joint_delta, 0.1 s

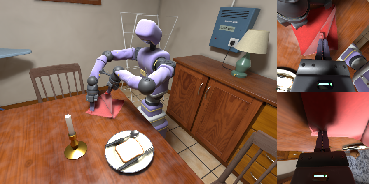R joints 101 13 -128 66 -60 35 -23, 481 -9 16, 19 35 -92, -88 47 0, 2. L joints 94 33 -89 117 76 -67 24, 360 -15 118, 21 -39 -90, -88 -47 -1, 2. Torso joints 273. Camera 623 753 596, -46 -73 -51, -86 50 6

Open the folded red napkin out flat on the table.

R533537494560490480520498 L509523502521484503476498
